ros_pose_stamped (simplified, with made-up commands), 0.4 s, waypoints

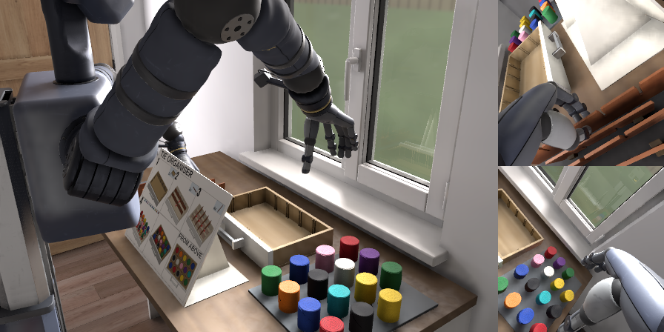R 491 -146 407, 0 0 -100, 87 50 0, 96, tips 15 -12 123, 21 106 124, 4 106 125, -13 107 122, -28 104 102. L 341 530 56, -2 7 -100, -22 97 7, 9, tips 15 -35 124, 24 -59 126, 6 -59 125, -10 -40 66, -22 -39 59. Camera 47 -913 753, 32 87 -38, 93 -36 -2
right_pose: {position: {x: 0.4909, y: -0.1461, z: 0.4074}, orientation: {x: -0.502, y: -0.865, z: 0.001, w: 0.001}}
right_gripper: {position: 0.0960}
right_thumb: {thumb_x: 0.0149, thumb_y: -0.0120, thumb_z: 0.1231}
right_index: {index_x: 0.0211, index_y: 0.1056, index_z: 0.1242}
right_middle: {middle_x: 0.0039, middle_y: 0.1062, middle_z: 0.1253}
right_ring: {ring_x: -0.0126, ring_y: 0.1067, ring_z: 0.1216}
right_little: {little_x: -0.0282, little_y: 0.1044, little_z: 0.1022}
left_pose: {position: {x: 0.3413, y: 0.5304, z: 0.0564}, orientation: {x: 0.111, y: -0.993, z: -0.036, w: 0.004}}
left_gripper: {position: 0.0090}
left_thumb: {thumb_x: 0.0148, thumb_y: -0.0346, thumb_z: 0.1242}
left_index: {index_x: 0.0239, index_y: -0.0587, index_z: 0.1256}
left_middle: {middle_x: 0.0062, middle_y: -0.0586, middle_z: 0.1252}
left_ring: {ring_x: -0.0098, ring_y: -0.0403, ring_z: 0.0659}
left_little: {little_x: -0.0216, little_y: -0.0390, little_z: 0.0591}

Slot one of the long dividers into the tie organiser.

right_pose: {position: {x: 0.4910, y: -0.1462, z: 0.4073}, orientation: {x: -0.502, y: -0.865, z: 0.001, w: 0.001}}
left_pose: {position: {x: 0.3418, y: 0.5303, z: 0.0561}, orientation: {x: 0.111, y: -0.993, z: -0.036, w: 0.003}}
left_gripper: {position: 0.0000}
left_thumb: {thumb_x: 0.0148, thumb_y: -0.0391, thumb_z: 0.1242}
left_index: {index_x: 0.0239, index_y: -0.0522, index_z: 0.1257}
left_middle: {middle_x: 0.0062, middle_y: -0.0541, middle_z: 0.1252}
left_ring: {ring_x: -0.0099, ring_y: -0.0405, ring_z: 0.0655}
left_little: {little_x: -0.0212, little_y: -0.0391, little_z: 0.0587}
